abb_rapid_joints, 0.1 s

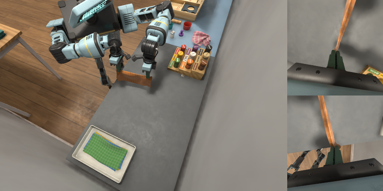R joints 142 -4 -87 80 98 -100 26, 475 83 182, 17 -11 -98, 83 -52 20, 2. L joints -21 138 62 90 114 -77 -81, 583 249 180, 16 -11 -98, -83 53 -20, 2. Torso joints 326. Base. Camera 1074 103 927, -44 9 -89, 29 96 -4
T_ROB_R: MoveAbsJ [141.7,-4.4,-86.5,79.8,98.2,-100.5,26.5], vmax, fine, tool0;
T_ROB_R: g_MoveTo 2.2;
T_ROB_L: MoveAbsJ [-21.5,138.0,61.9,90.3,114.5,-76.6,-81.0], vmax, fine, tool0;
T_ROB_L: g_MoveTo 2.3;
Set_torso [325.7];
Set_base [0.0,0.0,0.0];

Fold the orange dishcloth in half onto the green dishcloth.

T_ROB_R: MoveAbsJ [142.8,-3.9,-86.9,79.1,96.1,-101.0,22.8], vmax, fine, tool0;
T_ROB_R: g_MoveTo 0.0;
T_ROB_L: MoveAbsJ [-21.1,138.1,62.3,89.9,114.1,-74.8,-79.0], vmax, fine, tool0;
T_ROB_L: g_MoveTo 3.7;
Set_base [0.1,-0.1,0.0];
